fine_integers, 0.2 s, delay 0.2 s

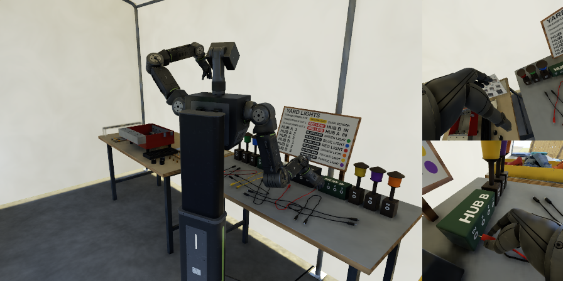R 458 -440 873, 60 -12 -79, -35 -93 -14, 3, tips 13 27 104, 14 48 106, 6 37 57, -8 35 51, -18 34 46. L 480 305 1446, 0 0 -100, -100 0 0, 81, tips 13 10 103, 18 -89 104, 3 -90 105, -11 -90 102, -24 -88 86. Base. Camera -1125 -606 1570, 84 46 -28, 48 -88 0
45774,-43958,87261,-28986,6045,-10188,301,1278,2704,10438,1363,4844,10556,560,3687,5673,-850,3474,5069,-1753,3410,4564,47981,30549,144606,22210,-22199,1,8060,1266,1036,10330,1775,-8905,10425,335,-8955,10525,-1056,-9011,10210,-2365,-8789,8573,0,0,0

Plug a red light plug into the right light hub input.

46268,-43993,87166,-29090,6101,-9646,0,1295,3140,10316,1429,4363,10415,559,3687,5683,-852,3470,5068,-1724,3414,4574,47980,30578,144599,22216,-22205,8,8060,1266,1036,10330,1775,-8905,10425,335,-8955,10525,-1056,-9011,10210,-2365,-8789,8573,-4,-1,0
